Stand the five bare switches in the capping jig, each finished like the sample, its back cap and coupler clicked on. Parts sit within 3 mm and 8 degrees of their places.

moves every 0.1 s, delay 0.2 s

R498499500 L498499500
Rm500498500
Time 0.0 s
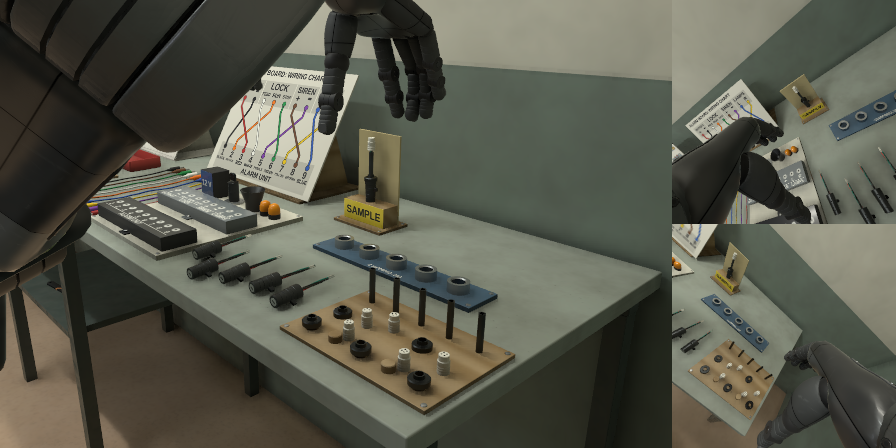C519 R507519402500600500565500576096t515488623i521606624m504606625r487607622l472604602e484492308 L456523502499600500435500424096t515512623i521394624m504394625r487393622l472396602e384526506

Ri498500500m500481499r500489501l500498501
Ri496500500m500456485r500458494l502476507
Ri495500500m502445462r502437467l506446496
Rm502459456r503450448l507439468
Ri498500500m502483469r502477457l505462455
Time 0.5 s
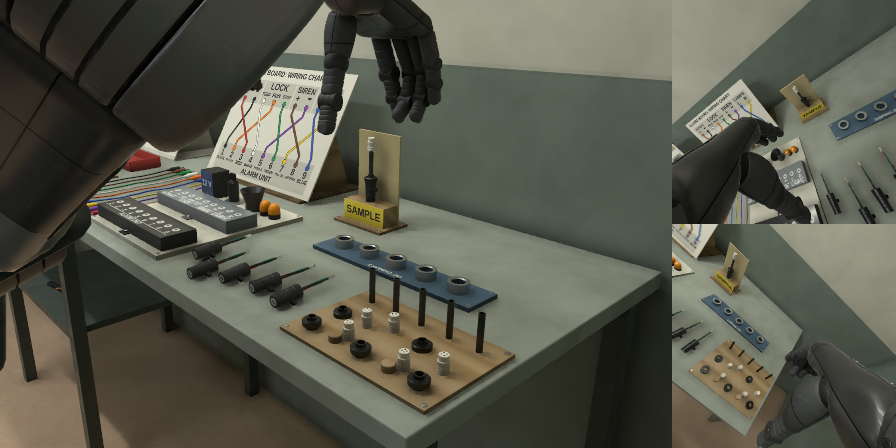C519 R507520402500600500565500576086t515488623i518605624m504572617r487577620l473589608e484492308 L456523502499600500435499424096t515512623i521394624m504394625r487393622l472396602e384526506

Rl501489465
Rm500499494l500500486
Ri500499500m500500496r500501495l500501494
Rt500506501i500494501 L494499502e494498502
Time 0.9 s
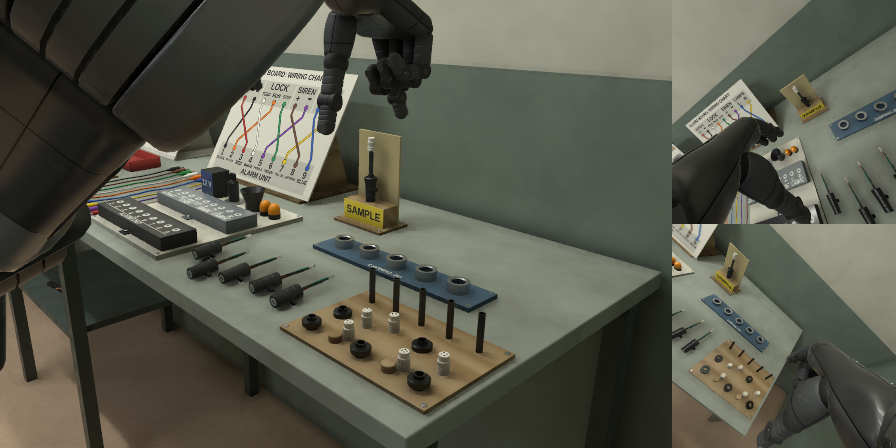C519 R507520402500600500565500576072t515488623i516605624m506544578r490539571l478538564e484492308 L456523502499600500435499424096t515512623i521394624m504394625r487393622l472396602e384526506

Rt500511501i500489501 L486498504e484495506
Rt500512501i500486501 L475497508e471491510
Rt500513500i500486500 L465497511e460489513
Rt500513500i500487500 L460496513e453488512
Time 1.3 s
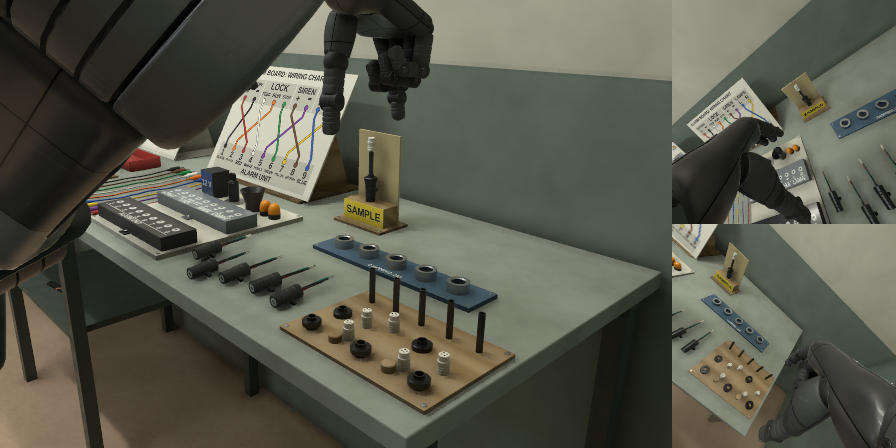C519 R507520402500600500565500576059t515496624i516596625m506544575r490540566l478539560e484492308 L453523503499600500435500424096t515512623i521394624m504394625r487393622l472396602e381525507

Rt500513500i500487500 L458498513e451489509
Rt500513500i500488500 L458497513e449487505
R499499499t500511500i500495500 L458498512e448488502
Rt500498500 L457497513e448490499
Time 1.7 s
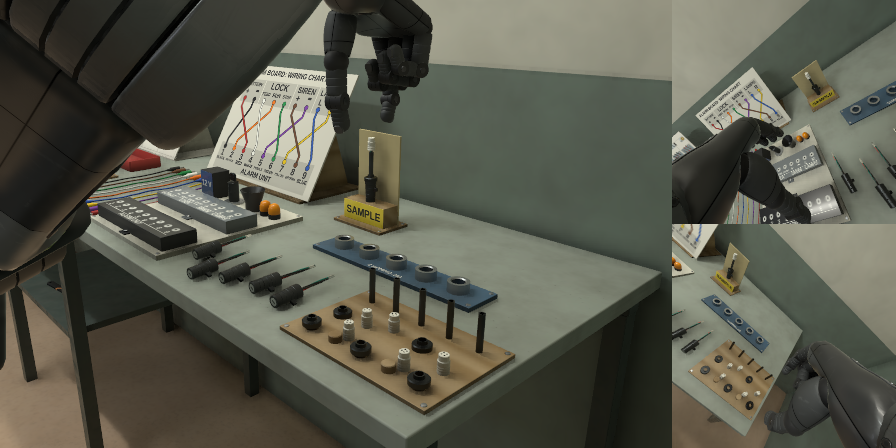C519 R507519402500600500565500576035t515512624i516579625m506544575r490540566l478539560e484492308 L437522509499600500435500424096t515512623i521394624m504394625r487393622l472396602e363520511

R499499500t500508499i500489498m500500498r500500498l501500498 L457497513e449491496
Rt500501500i500498500m500500499r500500499l501500500 L457498514
Rt500501500 L458497514e458502493
Rt501512498i501491498m500500499r500500499l500500499 L459496513
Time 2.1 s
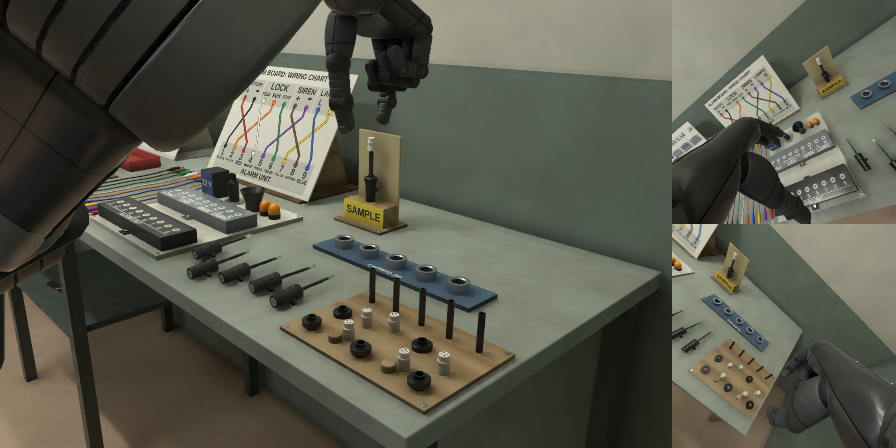C519 R507520402500600500565500576023t515519624i516570624m506544574r490540565l479539559e484492308 L419522514499600500435500424096t515512623i521394624m504394625r487393622l472396602e341516511

Rt500501500i499501500m500500501r500500501l500500501 L459496512
Rl500500501 L459498512
Rl500500501 L459496512
L462496511
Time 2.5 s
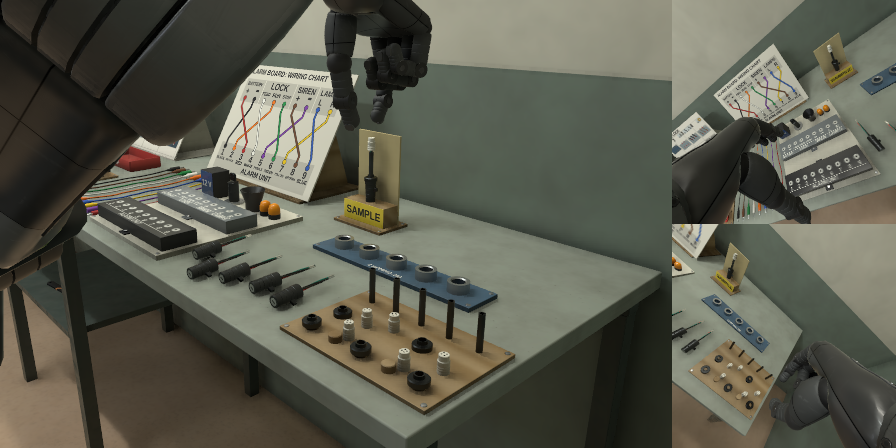C519 R507519402500600500565500576017t516525624i516569624m506544573r490540566l479539560e484492308 L403521520499600500435500424096t515512623i521394624m504394625r487393622l472396602e325518509

L467496510
L475498508
L483499505
L490499503
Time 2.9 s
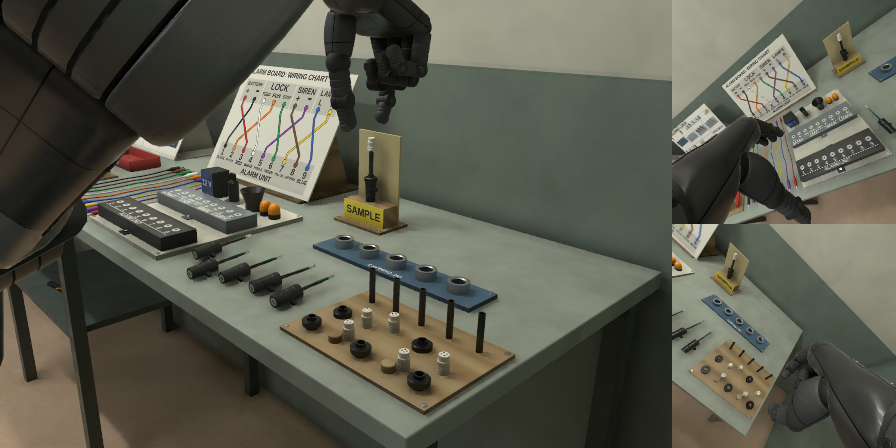C519 R507519402500600500565500576022t515521624i515573625m506544574r490540566l478539560e484492308 L388520525499600500435500424096t515512623i521394624m504394625r487393622l472396602e313521504

hold
L499499500
hold
hold
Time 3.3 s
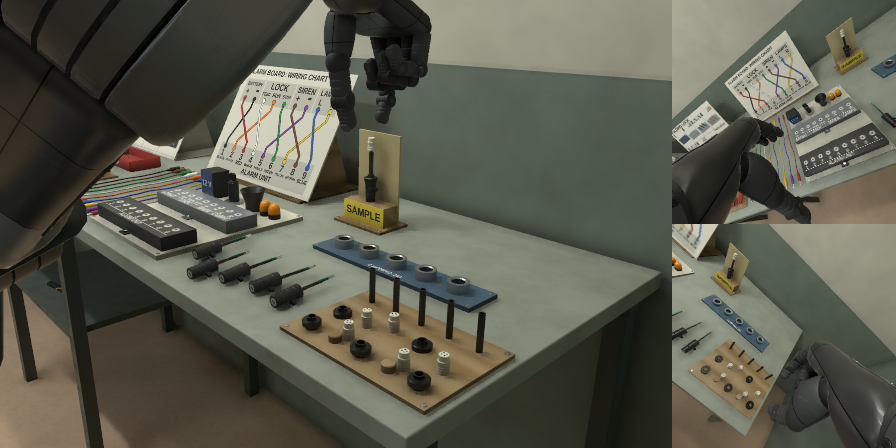C519 R507519402500600500565500576023t515521624i515573625m506544574r490540566l478539560e484492308 L384520526499600500435500424096t515512623i521394624m504394625r487393622l472396602e309522503

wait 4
L500498500 B501501500
B504507498
L500499500 B509517494
B515529491
B521539488
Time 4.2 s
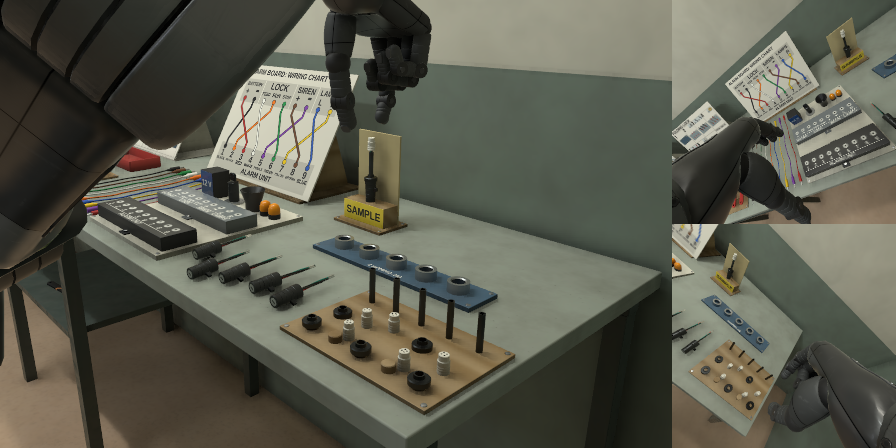C519 R507519403500600500566500575023t515521624i515573625m506544574r490540566l478539560e483492309 L384519527499600501435500424096t515512623i521394624m504394625r487393622l472396602e310522504

B526547486
B530553484
B531555483
B531555482
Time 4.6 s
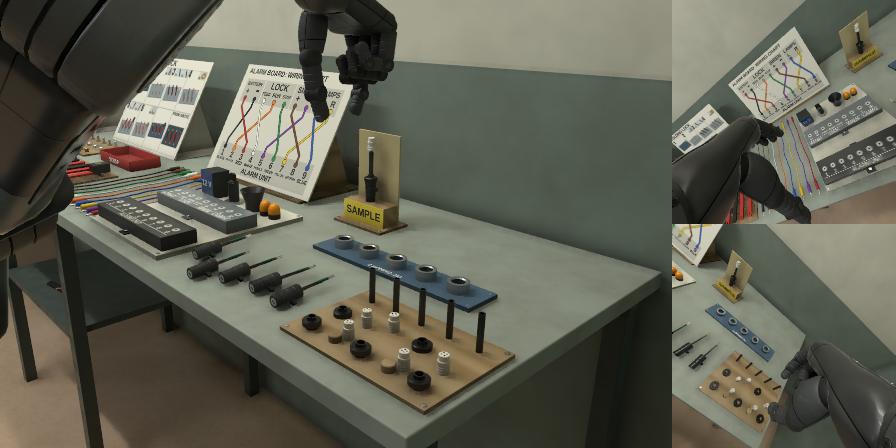C519 R499519418500600500568500573023t515521624i515573625m506544574r490540566l478539560e474491323 L382519546499600500432500427096t515512623i521394624m504394625r487393622l472396602e307522523

B529553483
B526548485
B522540488
B517531490
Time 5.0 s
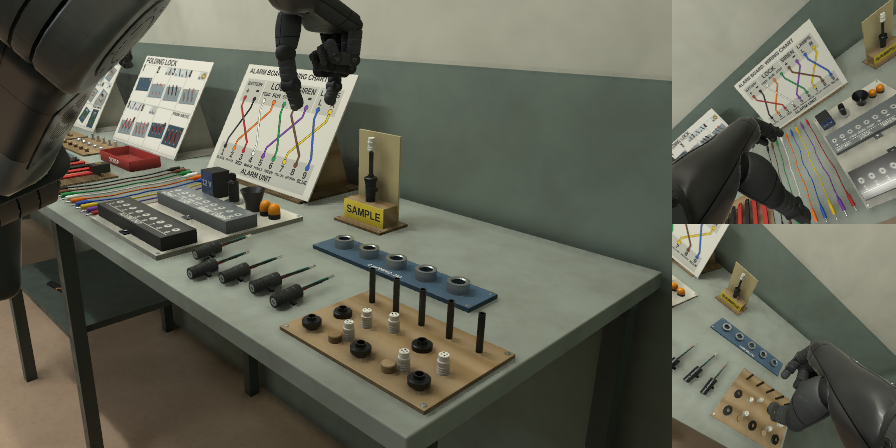C519 R492519437500600500572500569023t515521624i515573625m506544574r490540566l478539560e462492343 L382520572499600500428499430096t515512623i521394624m504394625r487393622l472396602e306522552

B511521494
B505509497
hold
hold
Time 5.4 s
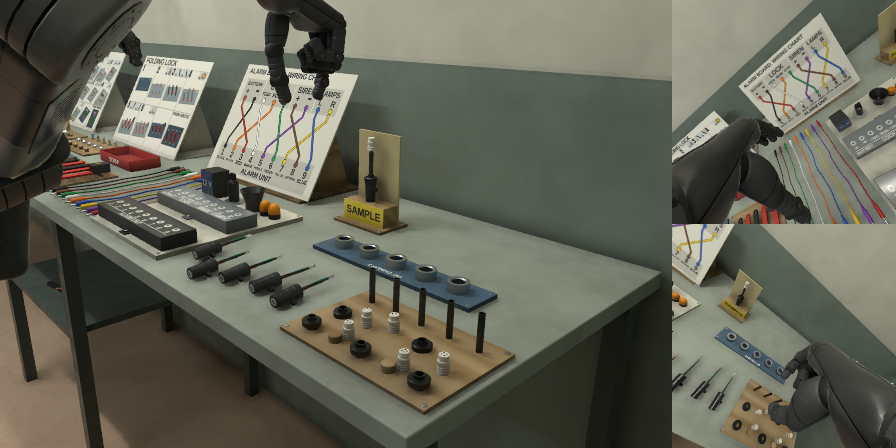C519 R489519448500600499574501567023t515521624i515573625m506544574r490540566l478539560e455492356 L382520585499600500426499432096t515512623i521394624m504394625r487393622l472396602e305522569

hold
hold
hold
hold
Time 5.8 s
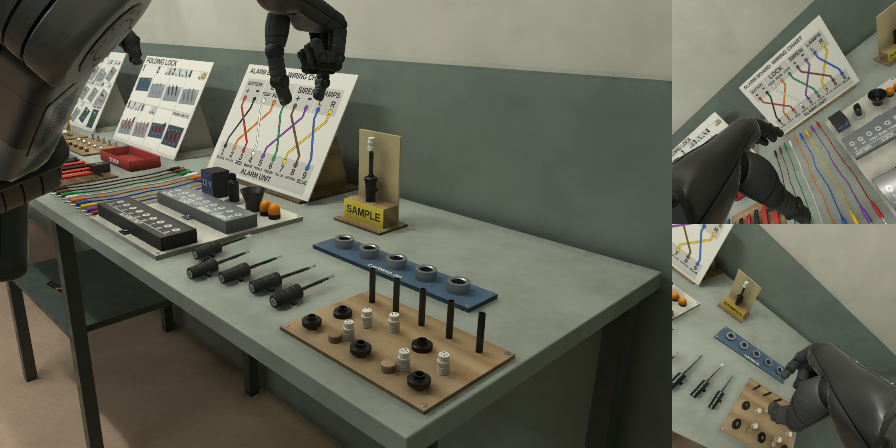C519 R489519446500600500574500567023t515521624i515573625m506544574r490540566l478539560e455492356 L382519583499600500426500432096t515512623i521394624m504394625r487393622l472396602e305522570

hold
hold
hold
R501498500501499499500
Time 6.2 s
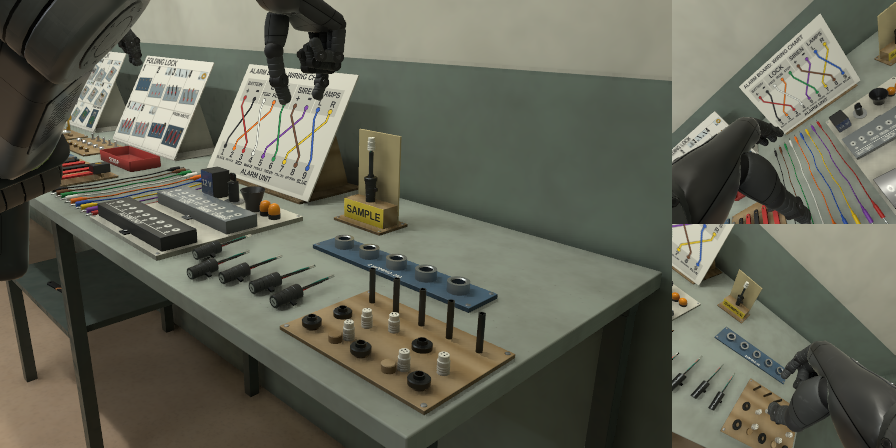C519 R489519447500600500574500567023t515521624i515573625m506544574r490540566l478539560e455492356 L382519584499600500426499432096t515512623i521394624m504394625r487393622l472396602e305522570

R502495502503499498500
R504491503505498496500
R506487503507496494500e500508494
R508483504510495492500
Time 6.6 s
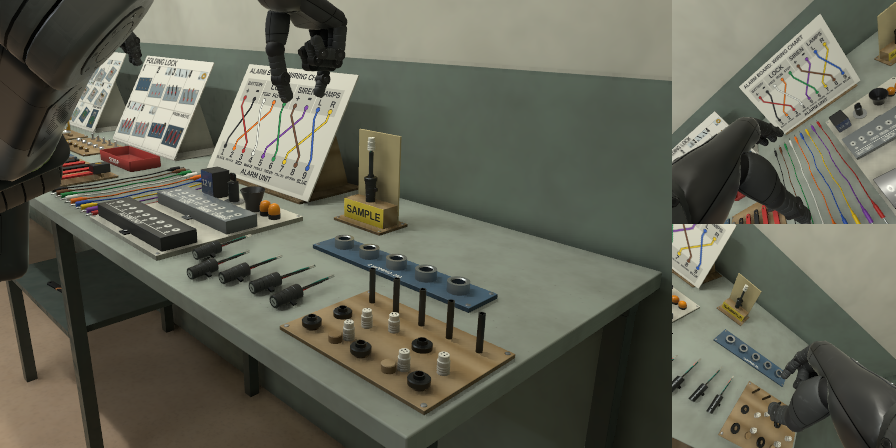C519 R490518447502600502573497568023t515521624i515573625m506544574r490540566l478539560e455493356 L382519584499600500426500432096t515512623i521394624m504394625r487393622l472396602e305522570

R510478505512494490500e501515492
R511473505514493488500e501517491
R511468505516492486500
R511462504518492483500e505524491
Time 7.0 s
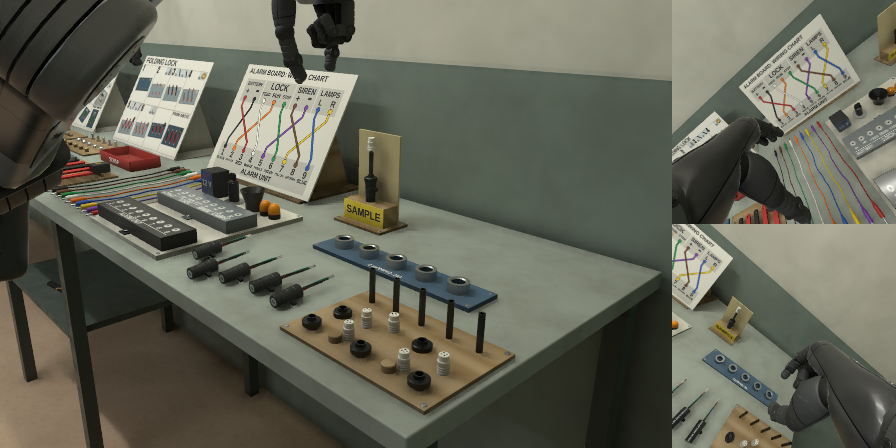C519 R494511450513598517566478572023t515521624i515573625m506544574r490540566l478539560e456497353 L382519584499600500426500432096t515512623i521394624m504394625r487393622l472396602e305522570

R511458503519492481500e505525492
R509452501521492478500e507527494
R507450499521492477500e508529496
R507456498519495478500e505523497
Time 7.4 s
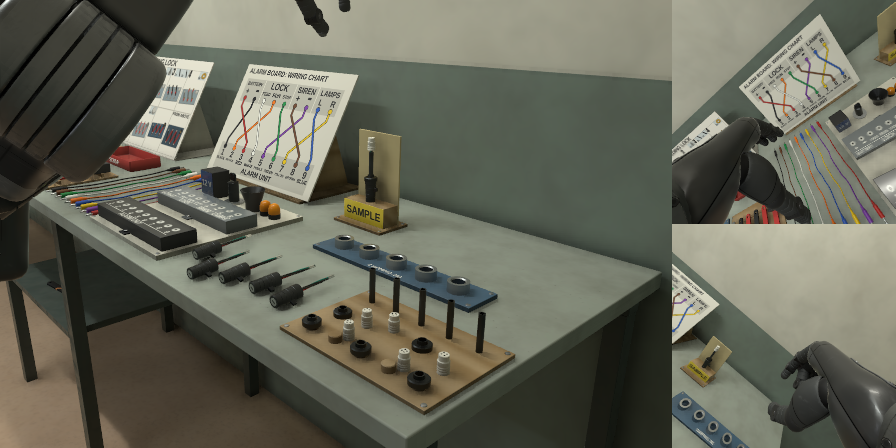C519 R499494453533584543548446569023t515521624i515573625m506544574r490540566l478539560e457506350 L382519584499600500426500432096t515512623i521394624m504394625r487393622l472396602e305522570

R509475500514499485500e499511496
R509491503510501491500e493502493
R509501503508501495500e489498492
R508505501507501496500e487498492
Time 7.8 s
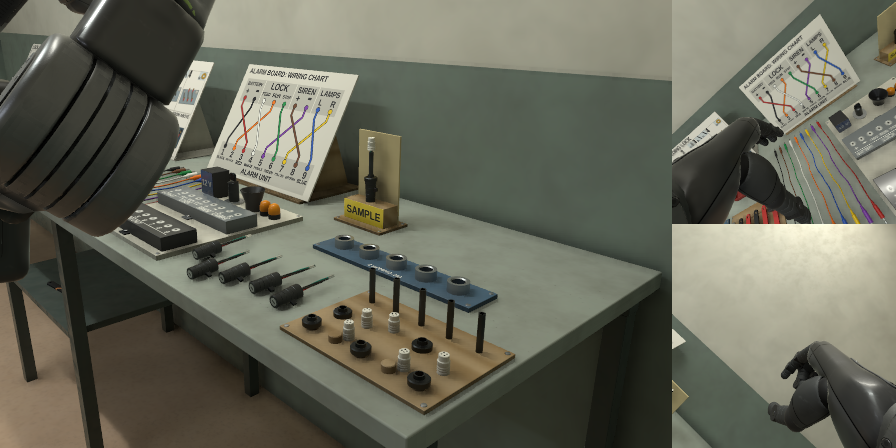C519 R503479453549560563527421555023t515521624i515573625m506544574r490540566l478539560e459515348 L382519584499600500426500432096t515512623i521394624m504394625r487393622l472396602e306523570

R508506498507501496500e486498491
R506508497506500496500e485499490
R504510494506498496500e484500490
R502513493506497497500e483502490
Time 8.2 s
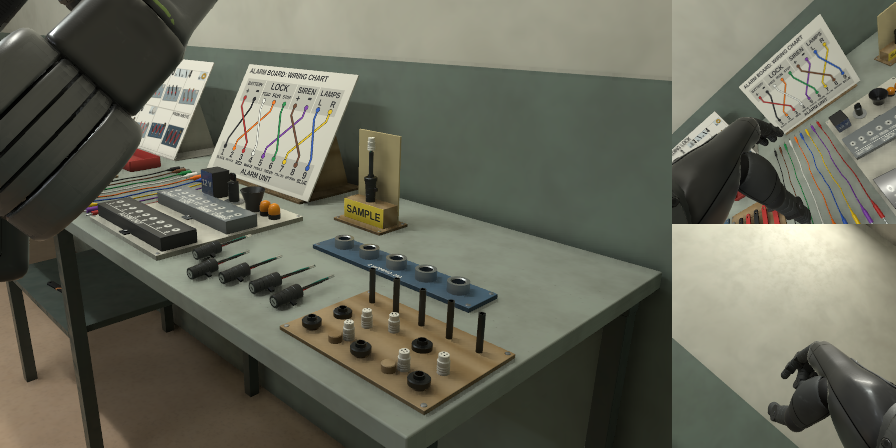C519 R507480453554550568522414546023t515521624i515573625m506544574r490540566l478539560e454514345 L382519584499600500426500432096t515512623i521394624m504394625r487393622l472396602e305522570

R500514491507496497500e482504489
R498518491506495497500
R498518495505493492500
R500517508502490478500
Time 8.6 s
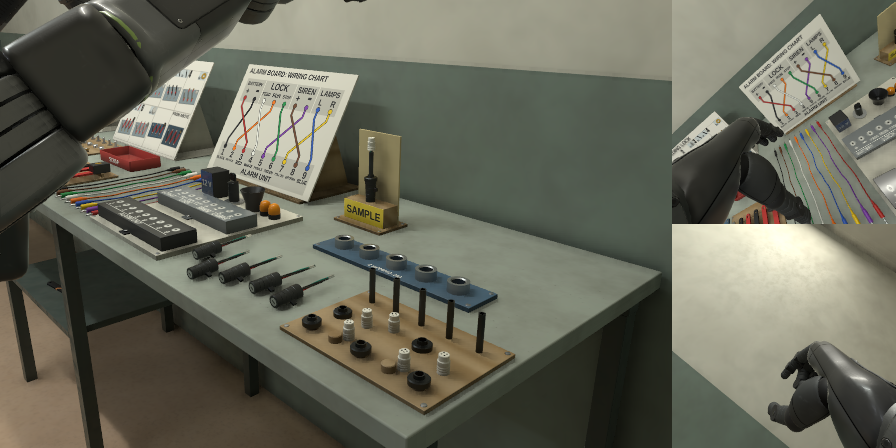C519 R507486451552541575515409539023t515521624i515573625m506544574r490540566l478539560e447515341 L382519584499600500426500432096t515512623i521394624m504394625r487393622l472396602e305522570

R499516526499487463500e533526514
R493519541497485455500
R483523550497484452500e549526531
R471529554498482451500
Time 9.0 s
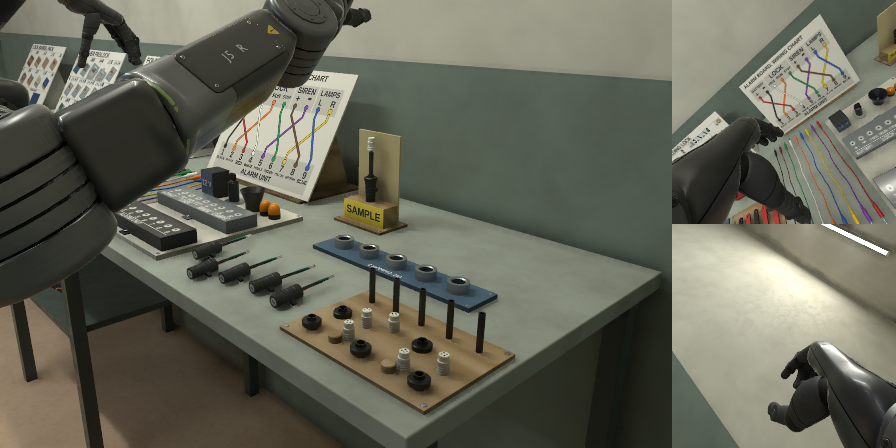C519 R506492456551520583475411537023t515521624i515573625m506544574r490540566l478539560e451523341 L382519583499600500426500432096t515512623i521394624m504394625r487393622l472396602e305522570

R460534555498480450500e544514541
R452541552498478449500e541508543
R446547547498474448500e537499547
R445554541498472450500e533492548
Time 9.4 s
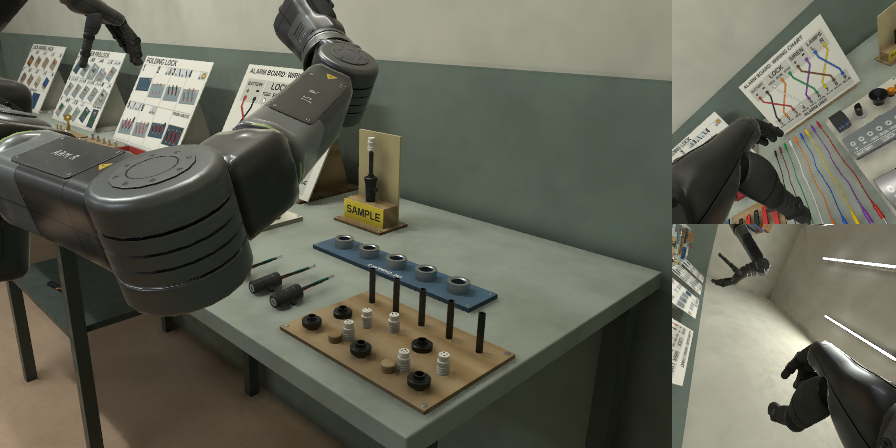C519 R493503479532492595415453524023t515521624i515573625m506544574r490540566l478539560e470532355 L382519584499600500426500432096t515512623i521394624m504394625r487393622l472396602e305522570

R447559532498469451500e528485549
R452565521497467452500e523483549
R461566509495465454500e518478548
R472567498493464457500e513475546
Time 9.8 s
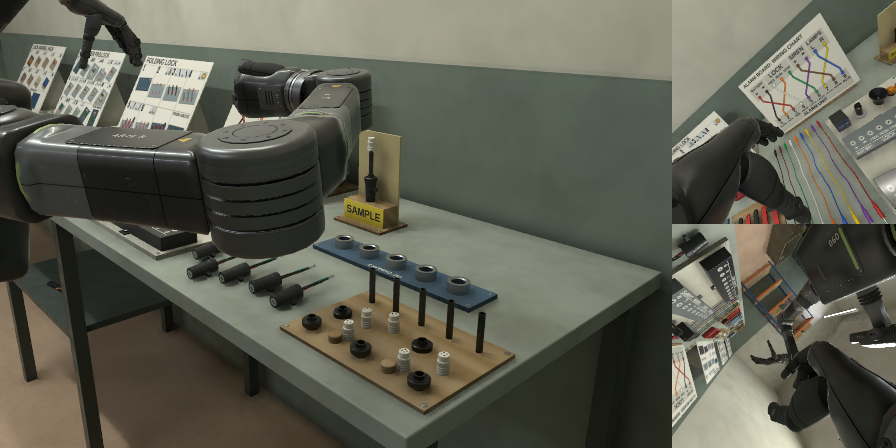C519 R469526495482488598404522485023t515521624i515573625m506544574r490540566l478539560e484530375 L382520584499600500426499432096t515512623i521394624m504394625r487393622l472396602e305523570

R485564489491463459500e509472545
R497557482490464462500e504469542
R509550476487465465500e501470540
R515537472485465469500e497469538
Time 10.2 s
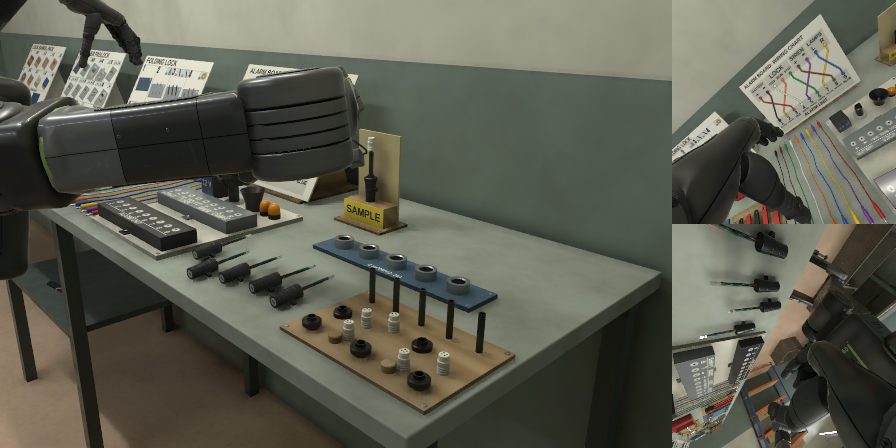C519 R457555493438522575452565441023t515521624i515573625m506544574r490540566l478539560e490520393 L382519584499600500426500432096t515512623i521394624m504394625r487393622l472396602e305522570

R519528468483466472500e494469537
R522516468481469475500e491469533
R524505470481473479500e489472529
R525498473481476481500e488474526
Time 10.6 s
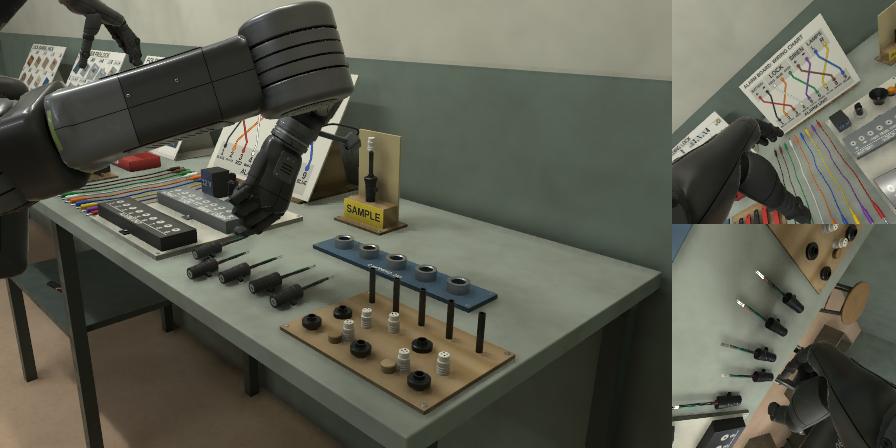C519 R463571479429563531514557419023t515521624i515573625m506544574r490540566l478539560e489508408 L382520584499600500426499432096t515512623i521394624m504394625r487393622l472396602e305522569

R524493476482480483500e488477523
R522488479484483486500
R520487482485487488500e489483516
R518487486487490490500
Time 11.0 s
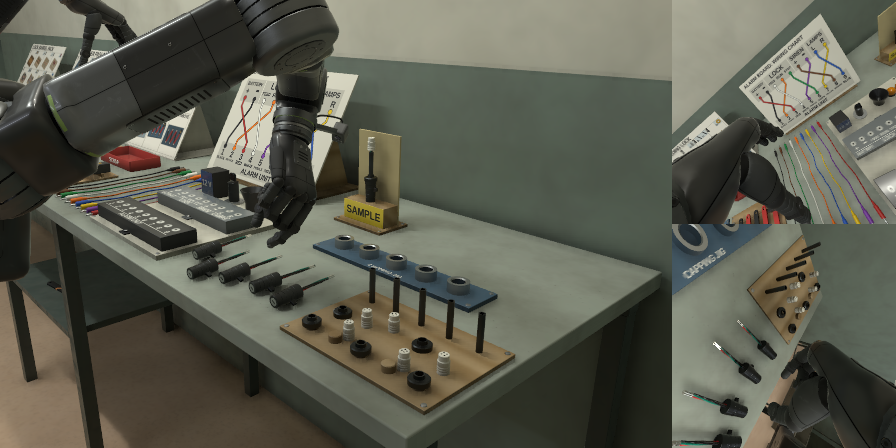C519 R474571467444582490553526419023t515521624i515573625m506544574r490540566l478539560e485497419 L382519584499600500426500432096t515512623i521394624m504394625r487393622l472396602e305522570

R515487489490492491500
R510489492492494494500e493490508
R506493494495496496500
R503496496
